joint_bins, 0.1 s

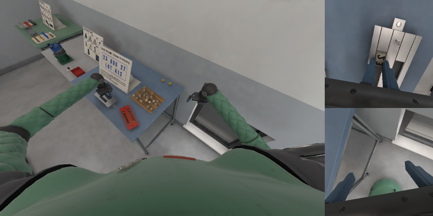R joints 0 39 -14 126 35 -92 44, 583 -309 107, 28 8 -96, -18 -98 -13, 110. L joints 39 51 -55 91 60 -83 77, 755 399 39, 0 0 -100, -69 72 0, 15. Torso joints 914. Base. Camera 129 -6 798, 52 -5 -85, -10 -99 0

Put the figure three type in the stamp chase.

128 128 128 128 128 128 128 255 128 128 128 127 128 127 128 68 128 128 128 128
